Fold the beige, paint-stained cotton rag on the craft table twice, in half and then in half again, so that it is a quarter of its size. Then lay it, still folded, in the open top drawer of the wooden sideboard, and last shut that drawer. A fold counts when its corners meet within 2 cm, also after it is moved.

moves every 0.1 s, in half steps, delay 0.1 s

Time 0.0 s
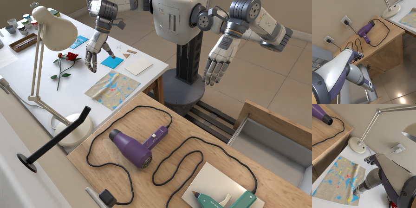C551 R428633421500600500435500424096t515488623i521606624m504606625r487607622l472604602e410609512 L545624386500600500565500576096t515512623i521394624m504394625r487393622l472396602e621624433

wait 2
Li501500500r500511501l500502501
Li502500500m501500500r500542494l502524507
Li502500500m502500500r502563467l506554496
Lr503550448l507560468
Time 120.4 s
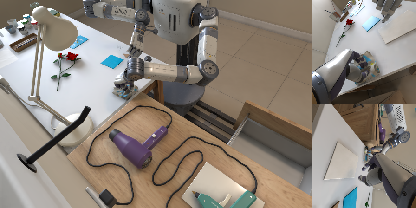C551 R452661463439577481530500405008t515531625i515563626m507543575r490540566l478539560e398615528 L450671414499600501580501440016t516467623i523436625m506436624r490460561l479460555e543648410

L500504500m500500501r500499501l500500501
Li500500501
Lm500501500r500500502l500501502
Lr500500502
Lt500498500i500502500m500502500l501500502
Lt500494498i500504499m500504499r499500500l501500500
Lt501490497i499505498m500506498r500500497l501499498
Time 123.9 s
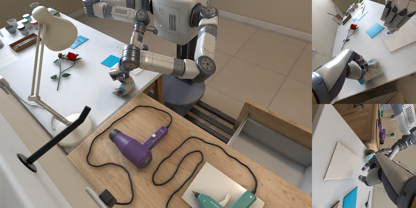C551 R452661463439577481530500405008t515531625i515563626m507543575r490540566l478539560e398615528 L447657416499600501580501440000t516458623i523445625m506446624r490457556l478458551e539642410

L490472510i500504499
L490474510
L491478508m500503499
L493484507
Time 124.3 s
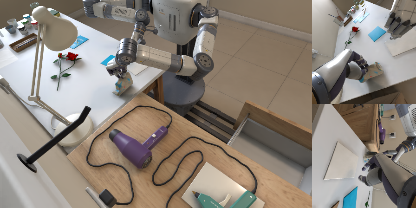C551 R452661463439577481530500405008t515531625i515563626m507543575r490540566l478539560e398615528 L445651418499600501580501440000t515458623i524445625m506446624r490457556l478458551e536638410

L496490504i499504499
Lt501493498
Lm500504498
Li499504498
Lt501492497i499505498
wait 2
L496500501
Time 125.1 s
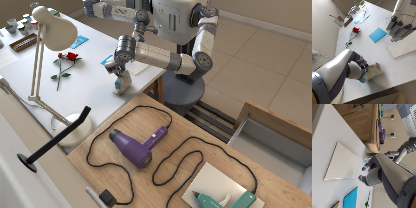C551 R452661463439577481530500405008t515531625i515563626m507543575r490540566l478539560e398615528 L444650419499600501580501440000t516458623i524445625m506446624r490457556l478458551e535637410

L493500504
L487500507
L486502508
L484502509
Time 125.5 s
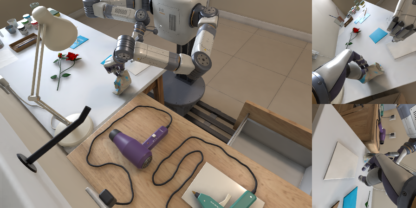C551 R452661463439577481530500405008t515531625i515563626m507543575r490540566l478539560e398615528 L443650420499600501580501440000t516458623i524445625m506446624r490457556l478458551e533636411

L483500511
L483500511
L484500509
L484500509
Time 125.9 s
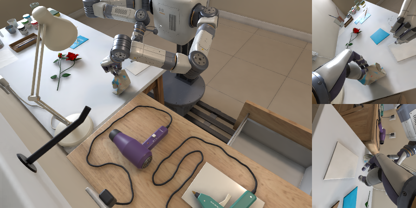C551 R452661463439577481530500405008t515531625i515563626m507543575r490540566l478539560e398615528 L439650422499600501580501440000t516458623i524445625m506446624r490457556l478458551e530636412

L484500509
L486502508
L489500505
L494500503
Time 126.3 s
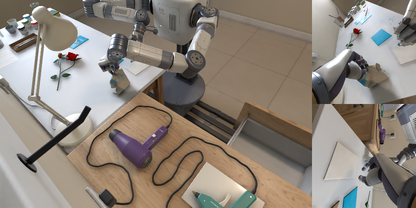C551 R452661463439577481530500405008t515531625i515563626m507543575r490540566l478539560e398615528 L436650424499600501580501440000t516458623i524445625m506446624r490457556l478458551e527636413

hold
hold
hold
hold
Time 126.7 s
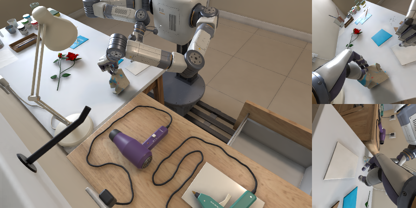C551 R452661463439577481530500405008t515531625i515563626m507543575r490540566l478539560e398615528 L435650424499600501580501440000t516458623i524445625m506446624r490457556l478458551e526636413

L499504501
L499510501
L501514499
L506518492
L515520486
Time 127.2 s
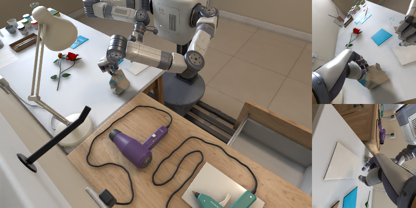C551 R452661463439577481530500405008t515531625i515563626m507543575r490540566l478539560e398615528 L435652424499600501580501440000t516458623i524445625m506446624r490457556l478458551e527637413

L519520482
L523520481
L525522480
L523524481
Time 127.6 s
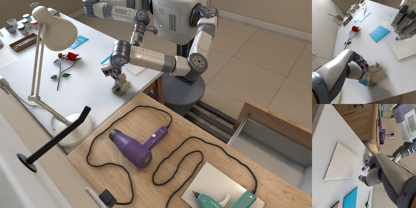C551 R452661463439577481530500405008t515531625i515563626m507543575r490540566l478539560e398615528 L439656421499600501580501440000t516458623i524445625m506446624r490457556l478458551e531640412

L522524482
L520522486e527508494
L516518488
L510508493
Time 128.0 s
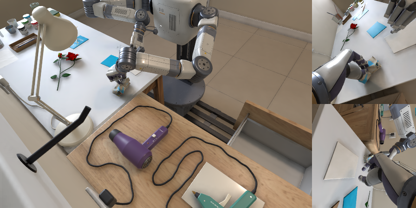C551 R452661463439577481530500405008t515531625i515563626m507543575r490540566l478539560e398615528 L444661417499600501580501440000t516458623i524445625m506446624r490457556l478458551e536643411

hold
L500500500
hold
L500500500
R499500501 L503492497
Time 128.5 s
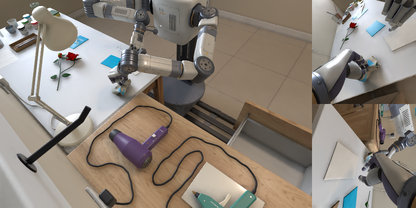C551 R452661463439577481530500405008t515531625i515563626m507543575r490540566l478539560e398615528 L445662416499600501580501440000t516458623i524445625m506446624r490457556l478458551e538643410

R496500504 L506480495
R491500505 L512464492
R490500507 L514452492
R487500510 L510446496
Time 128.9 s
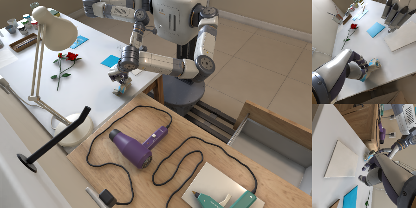C551 R451661464439577481530500405008t515531625i515563626m507543575r490540566l478539560e398615529 L447657415499600501580501440000t516458623i524445625m506446624r490457556l478458551e538641410

R486500511 L503442503
R483500511 L493440513
R481500512 L482438522
R480500514 L472444532
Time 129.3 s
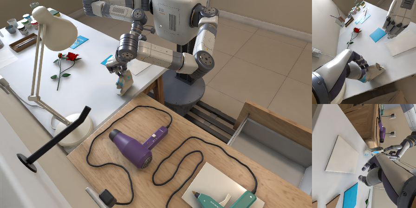C551 R448661466439577481530500405008t515531625i515563626m507543575r490540566l478539560e396615534 L447645416499600501580501440000t516458623i524445625m506446624r490457556l478458551e536635410

R480500514 L462450541
R480500514 L455462545e456470514
R480500514 L453474547e461472517
R480500514 L450486547
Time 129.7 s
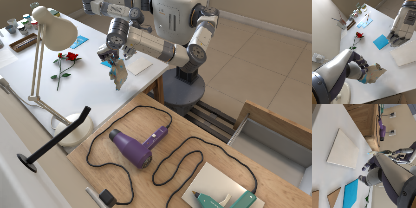C551 R444661469439577481530500405008t515531625i515563626m507543575r490540566l478539560e393616540 L438635425499600501580501440000t516458623i524445625m506446624r490457556l478458551e527628412

R483500511 L452494545
R487500510 L462498536
R491500505 L474498525
R497500503 L488498511
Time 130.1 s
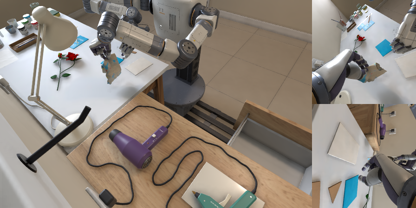C551 R440661471439577481530500405008t515531625i515563626m507543575r490540566l478539560e391616546 L429634433500600501580501440000t516458623i524445625m506446624r490457556l478458551e518625416

L497500503
hold
hold
hold
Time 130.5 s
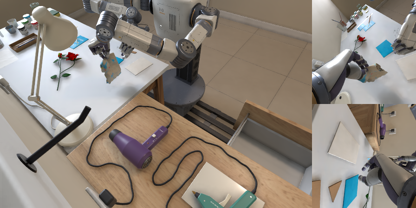C551 R440661472439577481530500405008t515531625i515563626m507543575r490540566l478539560e391616547 L428633434499600501580501440000t516458623i524445625m506446624r490457556l478458551e517624417

hold
hold
hold
hold
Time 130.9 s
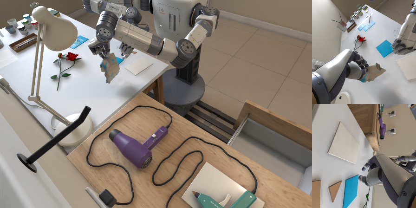C551 R440661472439577481530500405008t515531625i515563626m507543575r490540566l478539560e391616547 L428633434499600501580501440000t516458623i524445625m506446624r490457556l478458551e517624417

hold
hold
hold
hold
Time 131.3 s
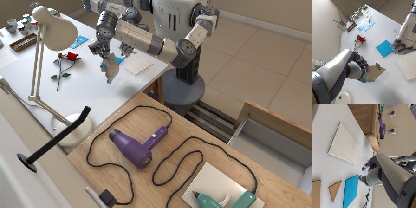C551 R440661472439577481530500405008t515531625i515563626m507543575r490540566l478539560e391616547 L428633434499600501580501440000t516458623i524445625m506446624r490457556l478458551e517624417

hold
hold
hold
hold
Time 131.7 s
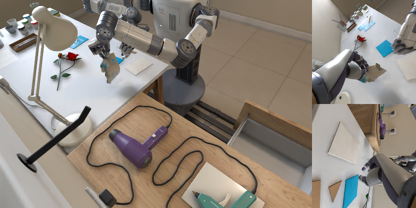C551 R440661472439577481530500405008t515531625i515563626m507543575r490540566l478539560e391616547 L428633434499600501580501440000t516458623i524445625m506446624r490457556l478458551e517624417

hold
hold
hold
hold
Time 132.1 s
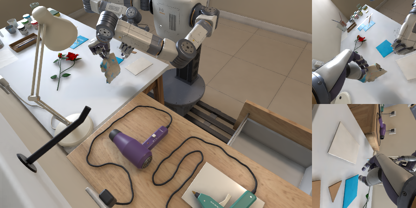C551 R440661472439577481530500405008t515531625i515563626m507543575r490540566l478539560e391616547 L428633434499600501580501440000t516458623i524445625m506446624r490457556l478458551e517624417

hold
hold
hold
hold
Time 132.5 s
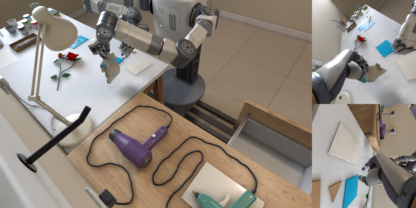C551 R440661472439577481530500405008t515531625i515563626m507543575r490540566l478539560e391616547 L428633434499600501580501440000t516458623i524445625m506446624r490457556l478458551e517624417

hold
hold
hold
hold
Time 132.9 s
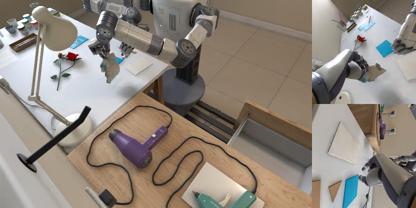C551 R440661472439577481530500405008t515531625i515563626m507543575r490540566l478539560e391616547 L428633434499600501580501440000t516458623i524445625m506446624r490457556l478458551e517624417

hold
hold
hold
hold
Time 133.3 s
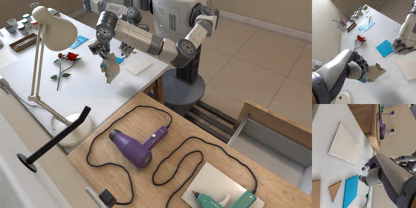C551 R440661472439577481530500405008t515531625i515563626m507543575r490540566l478539560e391616547 L428633434499600501580501440000t516458623i524445625m506446624r490457556l478458551e517624417

hold
L494510503
L491520505
L491532503
L497536497
